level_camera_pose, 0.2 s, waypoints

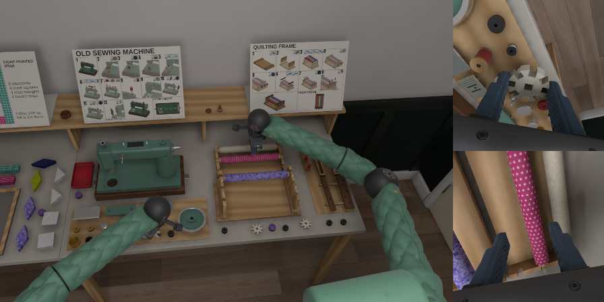R 161 1234 1006, -2 98 19, -12 -19 98, 48. L -220 1265 613, -18 98 11, -52 0 -85, 44. Base. Camera 1391, 3 78 62, 100 -4 0
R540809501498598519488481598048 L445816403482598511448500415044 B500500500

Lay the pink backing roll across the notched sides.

R540815503498598519488481598051 L445816403482598511448500415034
